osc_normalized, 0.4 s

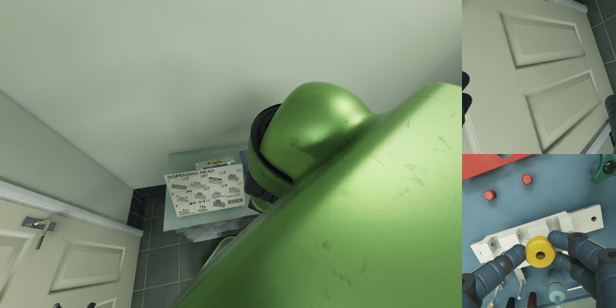R 126 -678 156, 0 -1 -100, 79 61 -1, 20, tips 0 -20 145, 12 17 147, -12 18 146. L 427 421 183, 68 18 -71, -68 -18 -71, 126, tips 0 75 145, 12 -74 147, -12 -74 147. Base. Head -52 55. Camera 76 -58 991, 35 -45 -82, -79 -61 0

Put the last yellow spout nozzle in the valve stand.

[0.486, 0.184, -0.007, 0.004, -0.002, -0.034, 0.92, 0.000, -0.012, 0.006, 0.000, 0.010, 0.005, 0.000, 0.010, -0.001, 0.002, 0.001, -0.001, 0.000, 0.000, 0.000, -1.00, 0.000, 0.000, 0.000, 0.000, 0.000, 0.000, 0.000, 0.000, 0.000, 0.000, 0.000, 0.000, 0.000, 0.000]
